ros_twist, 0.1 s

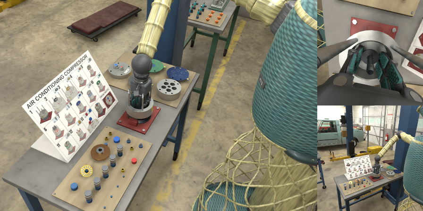R 628 -195 73, 1 1 -100, 89 -47 0, 45. Camera 570 760 991, -2 -72 -69, -100 -3 7

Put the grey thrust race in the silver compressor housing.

twist: {linear: {x: 0.000, y: -0.001, z: 0.000}, angular: {x: 0.00, y: 0.00, z: 0.00}}
gripper: {position: 0.036}
